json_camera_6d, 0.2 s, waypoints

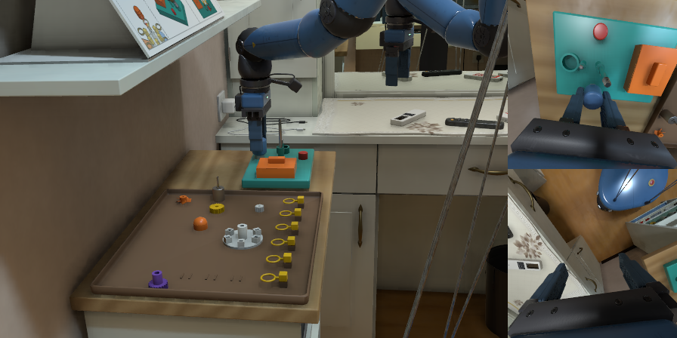R 366 -235 1533, 5 94 34, -48 32 -81, 94. L 10 -59 1379, 5 94 34, -21 34 -92, 33. Base. Camera 481, -5 -94 -34
{"right": {"position": [0.366, -0.235, 1.533], "rotation": [0.875, 0.129, -0.467, -0.482, 0.322, -0.815], "gripper": 0.094}, "left": {"position": [0.010, -0.059, 1.379], "rotation": [0.977, 0.028, -0.212, -0.209, 0.340, -0.917], "gripper": 0.033}, "base": [0.000, 0.000, 0.000]}

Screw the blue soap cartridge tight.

{"right": {"position": [0.366, -0.235, 1.533], "rotation": [0.875, 0.129, -0.467, -0.482, 0.322, -0.815], "gripper": 0.094}, "left": {"position": [0.010, -0.059, 1.381], "rotation": [0.760, 0.189, -0.622, -0.649, 0.292, -0.703], "gripper": 0.031}, "base": [0.000, 0.000, 0.000]}
